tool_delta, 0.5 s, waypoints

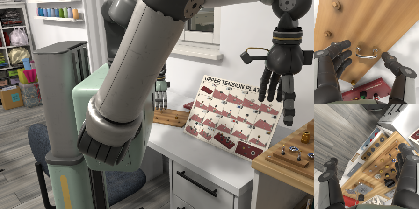R 280 253 629, 0 100 0, 11 0 99, 126, tips 0 -75 145, 23 74 147, 0 74 147, -23 74 147. L 1 573 1512, 0 100 -2, -2 2 100, 66, tips 0 43 145, 23 -41 146, 0 -41 147, -23 -41 147. Base. Camera 629, -1 35 94, 100 4 0

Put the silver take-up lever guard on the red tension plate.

R500500500500500500500 L499500507502500499501t500500500i500500500m500500500r500500500 B500500500
